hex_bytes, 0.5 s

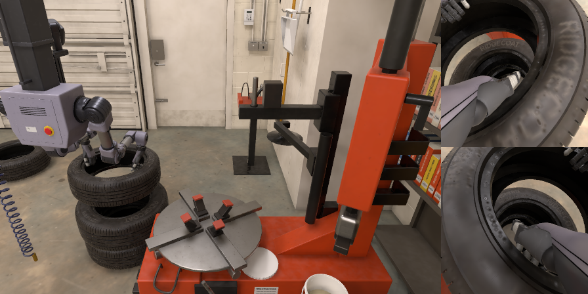R -501 1048 1663, 49 84 -23, -86 51 3, 0, tips 54 100 77, 24 74 102, 5 68 103, -13 67 100, -33 69 87. L -938 1046 1738, -54 83 -10, -83 -51 24, 0, tips 62 -97 79, 23 -71 100, 5 -67 99, -13 -63 97, -33 -69 89. Base. Camera 1732, 0 46 89, 100 -1 0

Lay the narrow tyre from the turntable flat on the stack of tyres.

7E48748CB800800800FFF8008008008008008008008008008008008008008008007E178D8CC800800800FFF800800800800800800800800800800800800800800800800800800
